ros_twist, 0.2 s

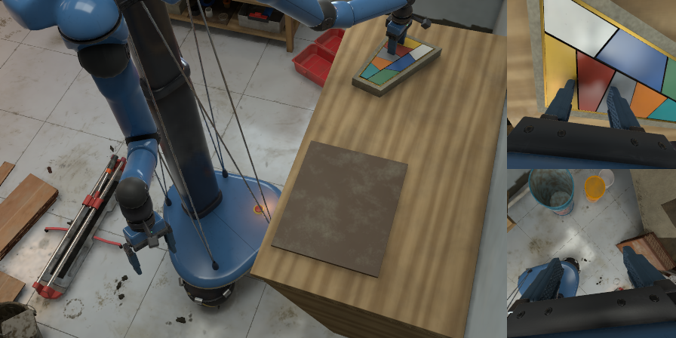R 347 -399 199, 27 -18 -95, -8 -98 17, 94. L 245 736 53, 0 0 -100, 16 -99 0, 51. Base. Camera 1039 -545 1511, -45 33 -83, 68 72 -8

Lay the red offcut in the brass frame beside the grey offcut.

right_twist: {linear: {x: 0.000, y: 0.000, z: 0.000}, angular: {x: 0.00, y: 0.00, z: 0.00}}
right_gripper: {position: 0.094}
left_twist: {linear: {x: 0.008, y: -0.006, z: 0.029}, angular: {x: 0.02, y: -0.01, z: 0.00}}
left_gripper: {position: 0.011}
cmd_vel: {linear: {x: 0.000, y: 0.000}, angular: {z: 0.00}}
